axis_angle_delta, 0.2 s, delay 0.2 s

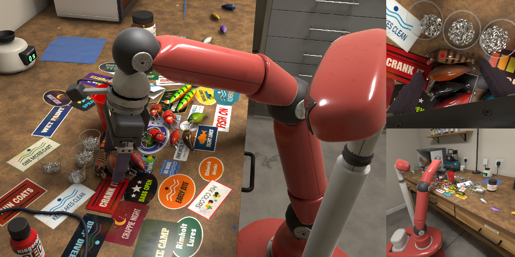R 247 438 915, 6 26 -96, 96 -28 -2, 83. Camera -251 627 1401, 63 -47 -62, -59 -81 3

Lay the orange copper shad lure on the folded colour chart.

position: 0.0 0.1 -0.1; rotation: 0.19 0.96 -0.20 0.3; gripper: 7.4
